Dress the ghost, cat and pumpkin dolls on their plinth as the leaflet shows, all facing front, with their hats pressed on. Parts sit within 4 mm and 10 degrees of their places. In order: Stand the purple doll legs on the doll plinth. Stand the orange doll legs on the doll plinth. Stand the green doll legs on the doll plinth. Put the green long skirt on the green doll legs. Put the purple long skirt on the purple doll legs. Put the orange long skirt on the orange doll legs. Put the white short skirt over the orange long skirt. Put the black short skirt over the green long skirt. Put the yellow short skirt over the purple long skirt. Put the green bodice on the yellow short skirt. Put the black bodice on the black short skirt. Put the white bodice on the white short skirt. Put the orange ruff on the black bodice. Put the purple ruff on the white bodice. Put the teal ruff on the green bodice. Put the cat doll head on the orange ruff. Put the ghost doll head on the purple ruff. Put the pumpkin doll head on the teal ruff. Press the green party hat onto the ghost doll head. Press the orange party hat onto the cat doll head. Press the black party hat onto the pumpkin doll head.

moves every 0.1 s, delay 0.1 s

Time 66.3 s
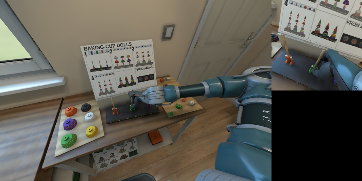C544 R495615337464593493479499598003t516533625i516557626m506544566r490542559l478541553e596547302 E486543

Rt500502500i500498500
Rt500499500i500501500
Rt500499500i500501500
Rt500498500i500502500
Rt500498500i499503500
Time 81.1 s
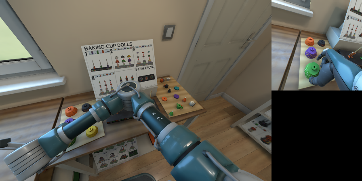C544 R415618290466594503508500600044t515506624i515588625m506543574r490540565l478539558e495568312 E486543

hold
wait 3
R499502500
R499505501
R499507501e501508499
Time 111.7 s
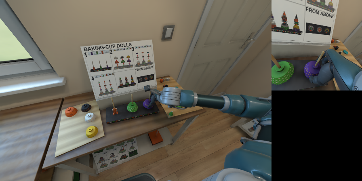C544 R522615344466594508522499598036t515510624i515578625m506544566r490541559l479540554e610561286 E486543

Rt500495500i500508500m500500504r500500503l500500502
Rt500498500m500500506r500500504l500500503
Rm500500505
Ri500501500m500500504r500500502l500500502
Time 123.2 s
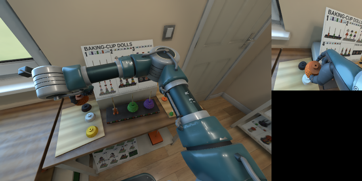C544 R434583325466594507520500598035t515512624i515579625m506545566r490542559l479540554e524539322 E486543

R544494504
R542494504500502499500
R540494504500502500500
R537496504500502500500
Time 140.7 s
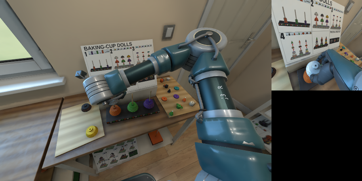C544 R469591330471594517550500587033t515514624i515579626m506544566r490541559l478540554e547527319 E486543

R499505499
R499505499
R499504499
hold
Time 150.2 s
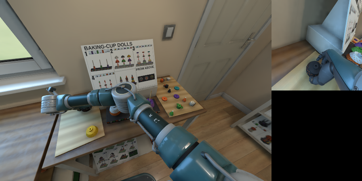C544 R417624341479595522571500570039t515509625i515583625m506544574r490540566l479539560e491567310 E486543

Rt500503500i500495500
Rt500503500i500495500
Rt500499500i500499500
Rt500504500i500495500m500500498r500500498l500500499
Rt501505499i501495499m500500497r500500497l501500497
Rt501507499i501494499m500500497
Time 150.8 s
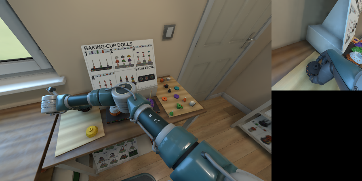C544 R417624341479595522571500570034t515512625i515578626m506544574r490540566l479539560e491567310 E486543

Rt500507499i501494499m500500497r500500497l501500497
Rm500500497r500500497
Rm500500497l500500498
Rt500506500m500500497r499501498l500501498
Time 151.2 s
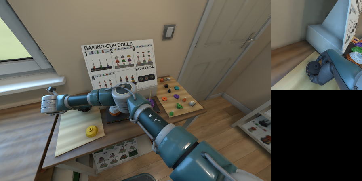C544 R417624341479595522571500570032t515513624i515577625m506544570r491540562l479539556e491567310 E486543

R500495499
R500489499500499500500
R500480498500498500500
R501472497500497500500
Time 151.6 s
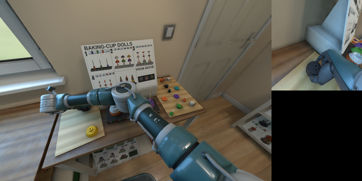C544 R417622341479595522571500571032t515513624i515577625m506544567r490541560l479540554e491566310 E486543

R505465491500495500500r500501499
R510462484500494500500
R514461479500494500500
R515463476500494500500e516472508
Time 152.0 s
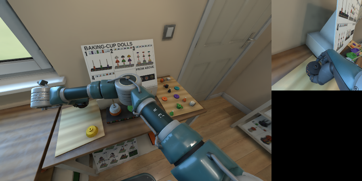C544 R419608338477595520566500575032t515513624i515577625m506544567r490542559l479540554e495558313 E486543

R515464475500494500500e515463505
R517466476500494500500e516461503
R523469480500494500500e523461504
R530474485499493499500e530465505
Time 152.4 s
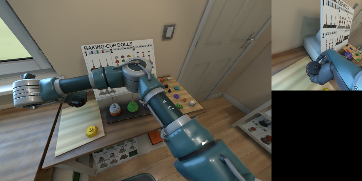C544 R425593328475595519559500581032t515513624i515577625m506544567r490542559l479540554e502544316 E486543

R537478492499493499500e538463504
R542483497499493500500e545460501
R544485499500494500500e548469502
R543487499500494500500e548485503
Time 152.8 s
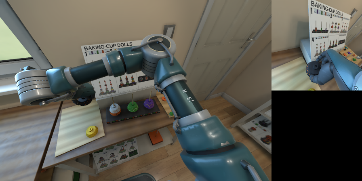C544 R440583324473595516550500587032t515513624i515577625m506544567r490542559l479540554e518528317 E486543

R542491502499494499500
R542495506499495499500
R543498510500496500500
R543500512500496500500
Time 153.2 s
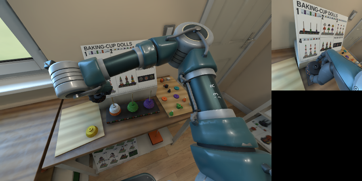C544 R458579325472595513542500591032t515513624i515577625m506544567r490542559l479540554e539524318 E486543

R543501513500496499500
R542502513500496499500
R539501513500497499500
R537500512500498499500
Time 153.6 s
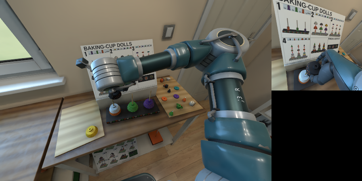C544 R477580331471595512537500593032t515513624i515577625m506544567r490542559l479540554e562527317 E486543

R533501510500498500500
R529503507t501506500i500494500e535509485
R522508505
R515513504e518515495
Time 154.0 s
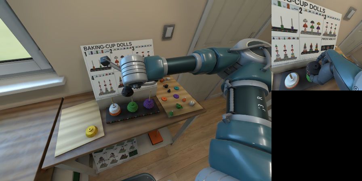C544 R491581335471595510534500594032t515513625i515577625m506544567r490542559l479540554e579532311 E486543

R507516502e509516500
R501514500
R499510498
R499506498
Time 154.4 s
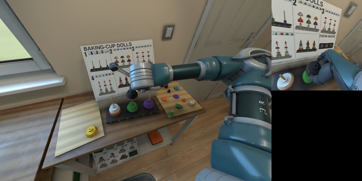C544 R495587337471595510534500594032t516513625i515577626m506544567r490542559l479540554e583537310 E486543

hold
hold
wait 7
R498500498
hold
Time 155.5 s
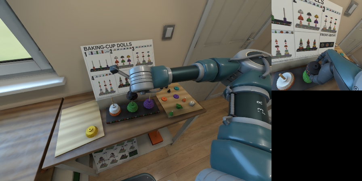C544 R495589337471595510534500594032t516513625i515577626m506544567r490542559l479540554e583538310 E486543

hold
hold
R500501499
R500502499
R499503499
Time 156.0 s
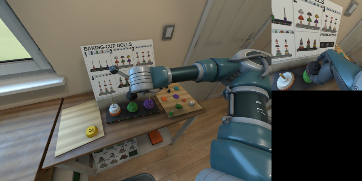C544 R495589337471595510534500594032t516513625i515577626m506544567r490542559l479540554e583538311 E486543

R499504498
R499506498
R499506499
R499507499
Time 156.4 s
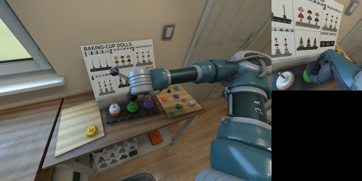C544 R495591337471595510534500594032t516514625i515577626m506544567r490542559l479540554e583539311 E486543

R499506499
R499506499t499506499
R499505499
hold
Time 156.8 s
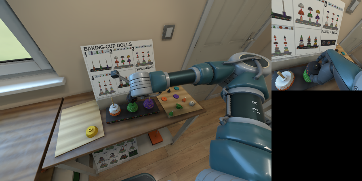C544 R495594337471595510534500594032t515514625i515577626m506544567r490542559l479540554e583540311 E486543

hold
hold
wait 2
R499501498
R499504498
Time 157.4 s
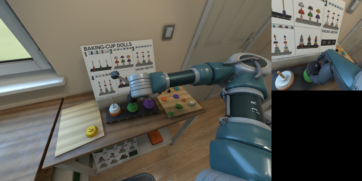C544 R495594337471595510534500594032t515514624i515577626m506544567r490542559l479540554e582541311 E486543

R499509499
R499513499
R499516499
R499516498
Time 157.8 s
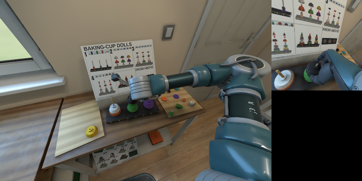C544 R495598337471595510534500594032t515514624i515577626m506544567r490542559l479540554e582543312 E486543

R500515498
R500514498
R500512499
R500511499
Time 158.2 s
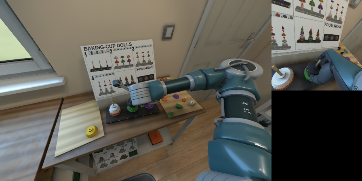C544 R495605336471595510534500594032t514514624i515578626m506544567r490542559l479540554e582546313 E486543

R499509499
R499507499
R499505499
R500504499
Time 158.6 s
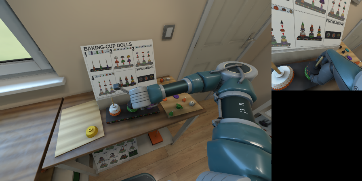C544 R495609337471595510534500594032t514514624i515578626m506544567r490542559l479540554e581548314 E486543

R499503499
R499502499
R499501499t502505500i501493499
Rt501504500i500495499
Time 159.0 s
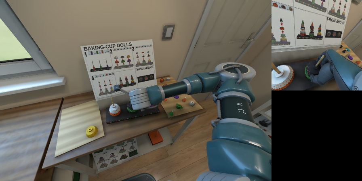C544 R495610337471595510534500594032t514514624i515578626m506544567r490542559l479540554e581549314 E486543

Rt500501500i500498500
Rt499500500i500501500
Rt499499500i500502500
Rt499498500i500502500
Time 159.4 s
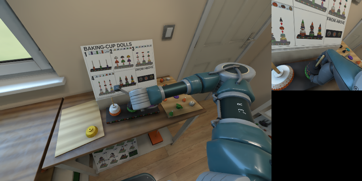C544 R495610337471595510534500594033t515513624i515578626m506544567r490542559l479540554e581549314 E486543

Rt500497500i500502500
Rt500495500i500506500m500500502r500500501l500500501
Rt500495500i500508500m500500504r500500502l500500502
Ri500506500m500500505
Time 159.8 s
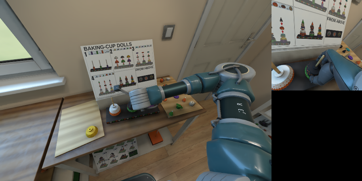C544 R495610337471595510534500594038t514510624i515582626m506544567r490542560l479540554e581549314 E486543

Rt501498500m500500505r500500502l500500502
Rr500500502
Rr500500502l500500502
Ri501500500r500500502
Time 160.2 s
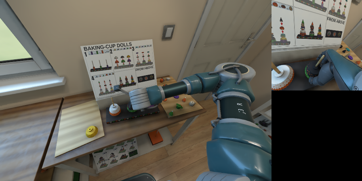C544 R495610337471595510534500594045t515506624i515588626m506543574r490542563l478540557e581549314 E486543

hold
Rr500499501l500500501
Rr500499501
Rr500499501
R500499499r500499501l501499501
R500495499
R500489498t500501500i500499500
R500480498t500506500i500495500m500500498r500500498l500500499e503488496
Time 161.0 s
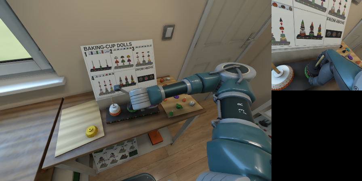C544 R495610337471595510534500594045t515506624i515588626m506544574r490540566l479539559e581549314 E486543

R499472499t500499500i499500500m500500501r500500501l500500501e504483495
R499463499t500498500m500500501r500500501l500500501
R499456499i500503500
R497453497
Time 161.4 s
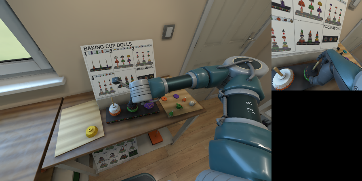C544 R495598336471595510534500594043t515507624i515587626m506543574r490540566l479539560e582542312 E486543

R491456493500499500500t500501500
R478469484501497500500t500499500
R466483477501497501500t499500500i500501500e470482511
R460494474500496501500t500505500i500496500m500500499r500500499l500500499e462484514
